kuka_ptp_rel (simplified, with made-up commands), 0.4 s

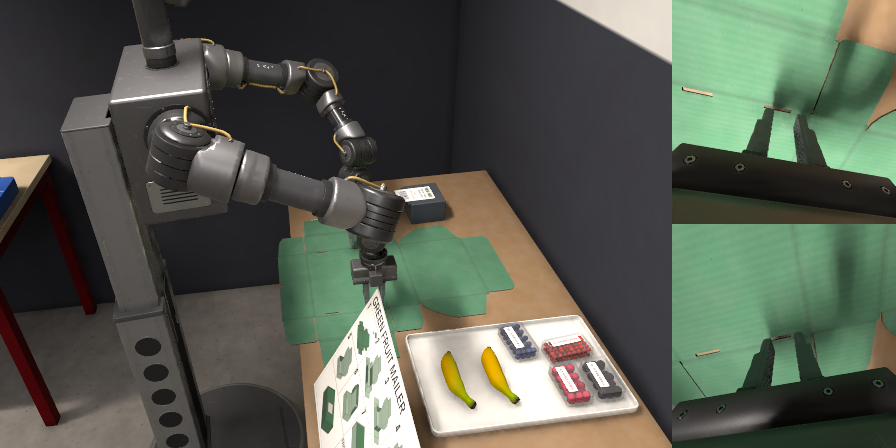R joints 67 11 -110 80 -62 -18 74, 459 -99 813, 0 0 -100, 100 -9 0, 26. L joints 74 17 -123 83 -51 -11 62, 482 171 815, 0 0 -100, 100 -9 0, 26. Torso joints 881. Base. Camera 166 -1257 1835, 15 82 -55, 98 -21 -5

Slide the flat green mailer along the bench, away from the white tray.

R: PTP_REL {A1 -2.03, A2 -1.07, A3 -0.74, A4 -4.18, A5 2.26, A6 0.24, A7 -2.90}
L: PTP_REL {A1 -2.45, A2 -1.10, A3 -0.45, A4 -4.34, A5 1.76, A6 0.56, A7 -2.42}
